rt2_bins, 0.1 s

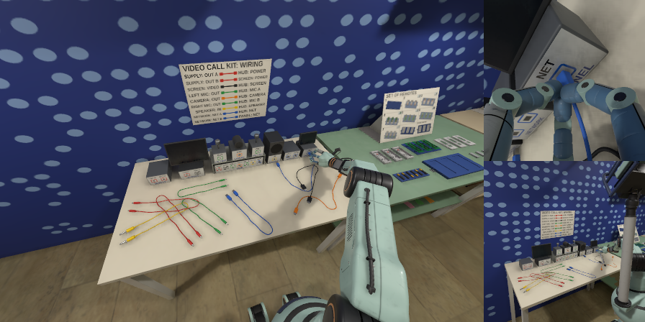R 687 -433 45, 91 11 -40, -40 -7 -91, 0, tips 0 -11 147, 6 1 140, -6 2 141. Base. Head -14 44. Camera 52 190 731, 70 -17 -69, -24 -97 0

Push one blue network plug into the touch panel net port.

0 127 128 128 128 128 128 255 128 128 128 128 128 128 128 128 128 128 128 128 128 128
